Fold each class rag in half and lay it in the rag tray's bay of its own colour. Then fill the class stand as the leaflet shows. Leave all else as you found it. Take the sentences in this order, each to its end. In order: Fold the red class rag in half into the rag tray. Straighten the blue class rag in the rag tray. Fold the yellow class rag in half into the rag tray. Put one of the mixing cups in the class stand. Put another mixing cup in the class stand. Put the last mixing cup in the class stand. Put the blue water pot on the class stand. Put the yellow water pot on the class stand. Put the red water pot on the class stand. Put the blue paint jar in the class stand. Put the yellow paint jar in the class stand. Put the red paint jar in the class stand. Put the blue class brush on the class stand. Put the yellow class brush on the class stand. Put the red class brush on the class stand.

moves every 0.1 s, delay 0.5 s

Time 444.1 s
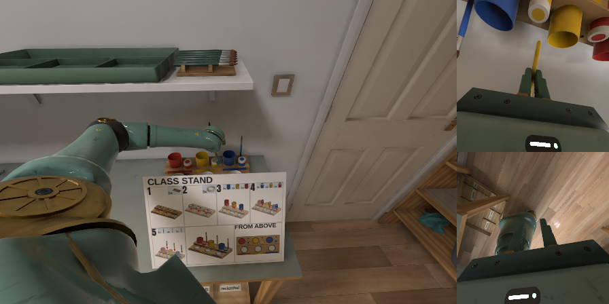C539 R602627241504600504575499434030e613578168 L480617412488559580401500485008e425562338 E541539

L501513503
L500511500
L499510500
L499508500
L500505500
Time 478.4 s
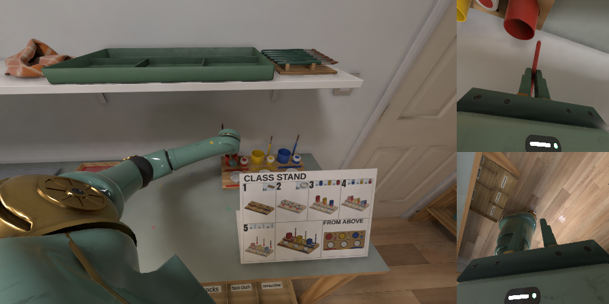C539 R602627241504600504575499434030e611578168 L493617409487559580401499485008e434586331 E541539

B509490500
B507493500
B504496500
hold
hold
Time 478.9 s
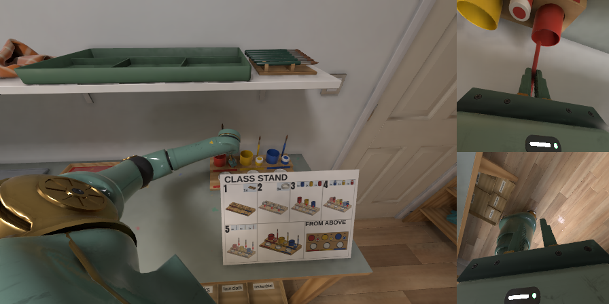C539 R602627241504600504575499434030e613578169 L493617409487559580401499485008e436586331 E541539

L505504509
L512510520500501500500
L515514525
L513516522
L507515513501501499500
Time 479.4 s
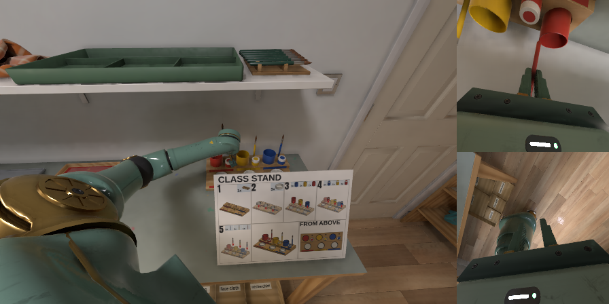C539 R602627241504600504575499434030e613578169 L494617409487559580401499485008e436586331 E541539

L502512505
L500511501
L500511500
L500509500
L500505500
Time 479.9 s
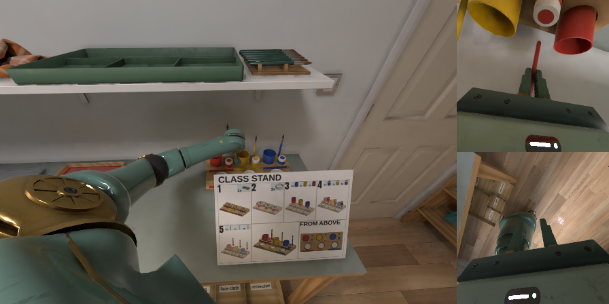C539 R602627241504600504575499434030e613578168 L499624419488559580401499486008e446586333 E541539

L499502500
hold
hold
hold
L500502499
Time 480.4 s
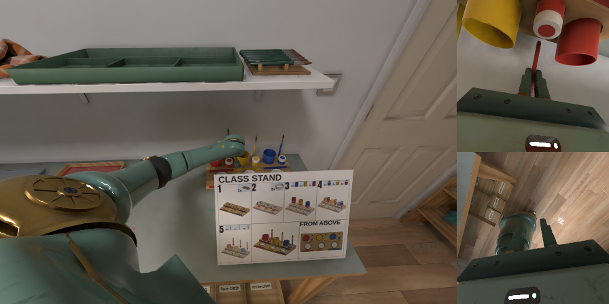C539 R602627241504600504575499434030e613578168 L500629420489558580401500486008e448588332 E541539

L501504499
L501506500
L500507500
L500507500
L499506500
L500504499
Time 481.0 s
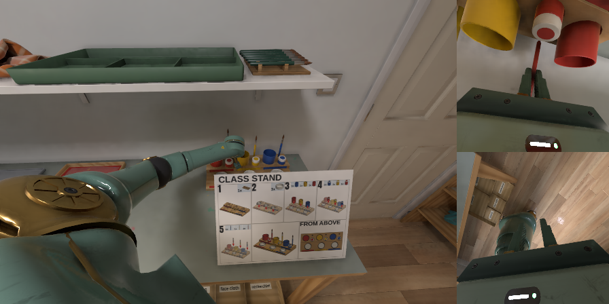C539 R602627241504600504575499434030e613578168 L500630420489558580401500486008e448588332 E541539

L500504499
L500503500
L500502500
hold
hold
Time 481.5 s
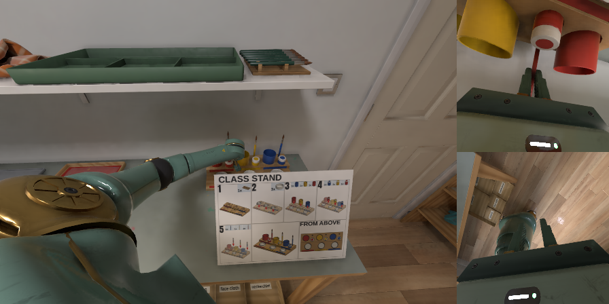C539 R602627241504600504575499434030e613578168 L500634420489558581401500486008e450589332 E541539

hold
L499502499
L499504499
L500507500
L500508500
L499509500
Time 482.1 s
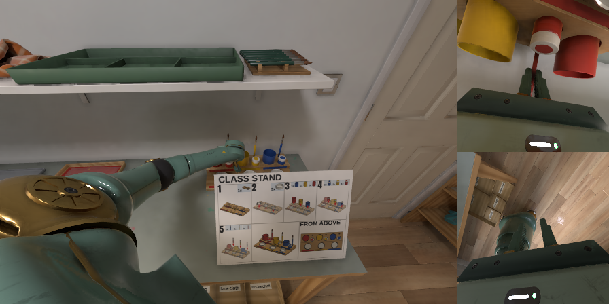C539 R602627241504600504575499434030e613578168 L500635420489558580401500486008e450589332 E541539

L499509500
L499508500
L500505500
L500503499
L500503499499500500500
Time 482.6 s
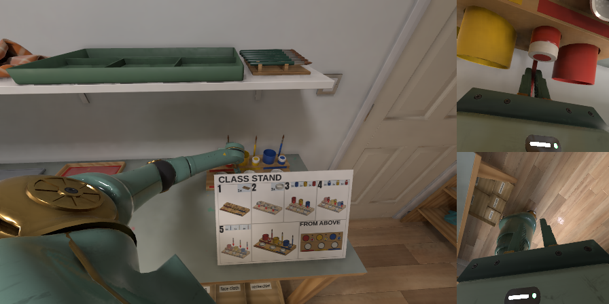C539 R602627241504600504575499434030e613578168 L500639420489558580401500486008e451590331 E541539

hold
hold
L500501499499500500514
L500500499499500500510
L500499500
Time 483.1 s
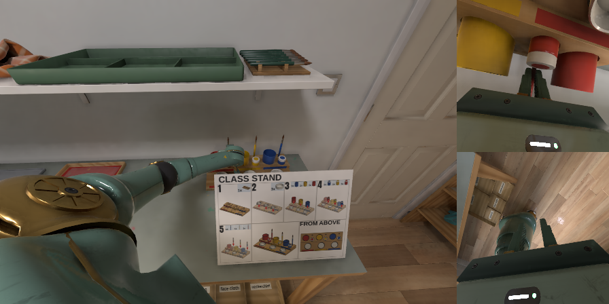C539 R602627242504600504575499434030e613578169 L500641420489558581401500486008e452591331 E541539

hold
hold
L500499499
L500496495
L501492490
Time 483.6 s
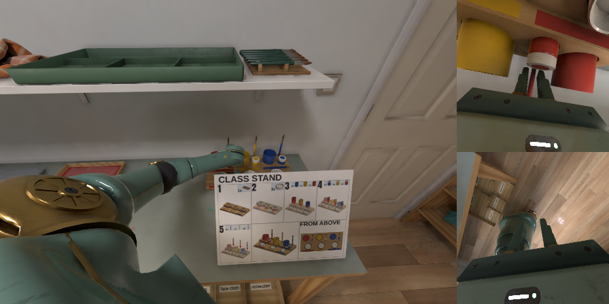C539 R602627241504600504575499434030e613578168 L500641419489558580401499486018e452591330 E541539

L502487487
L501484485500500500505
L500480486
L499477488
L497476490
L495477489500500500510
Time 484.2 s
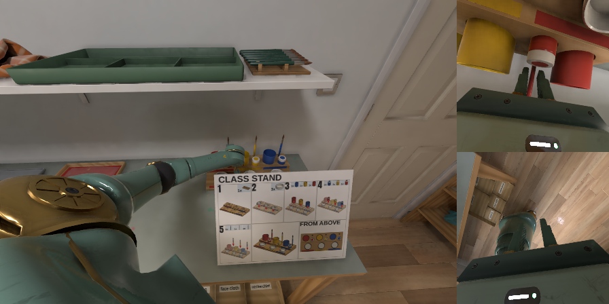C539 R602627241504600504575499434030e613578168 L500640417489559580401500486018e450591330 E541539

L488481487498500500500
L480486485496501500517
L469489482493502499500
L460490480490502499519
L453492479488502499500
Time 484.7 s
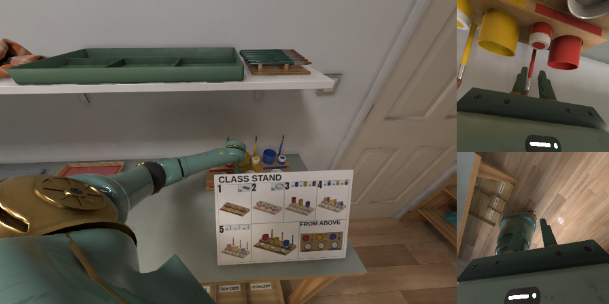C539 R602627241504600504575499434030e613578168 L500629410489559580401500487023e444590330 E541539

L451494479487503499514
L453494480487503499500
L458495482488503499507
L468496487491502500500
L479497492494501500500
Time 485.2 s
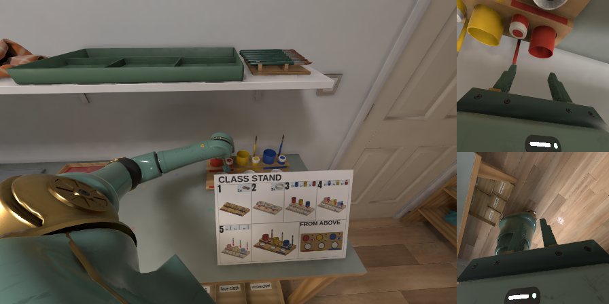C539 R602627241504600504575499434030e613578168 L487621401492566575401500489069e426585328 E541539

L489498496496500500500
hold
hold
hold
hold
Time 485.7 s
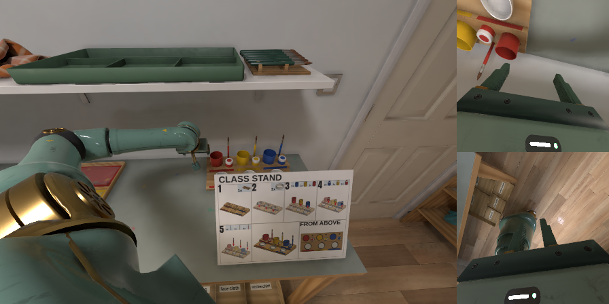C539 R602627241504600504575499434030e614578169 L465618392497580560400500495090e404559325 E541539

hold
hold
hold
hold
hold
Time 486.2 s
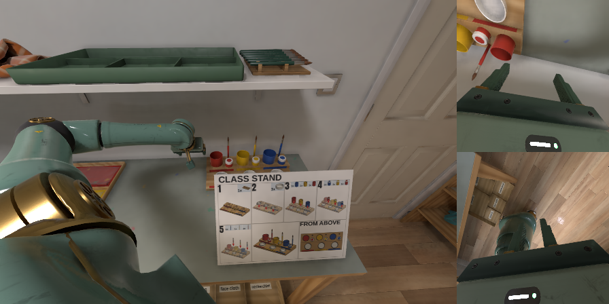C539 R602627241504600504575499434030e613578168 L462618391497582557400500495090e402555325 E541539

hold
hold
hold
hold
hold
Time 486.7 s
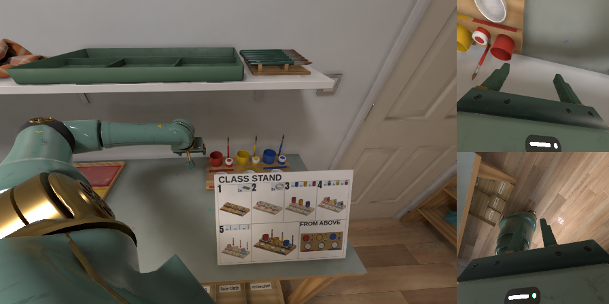C539 R602627241504600504575499434030e613578168 L462618391497582557400500495090e402555325 E541539

done
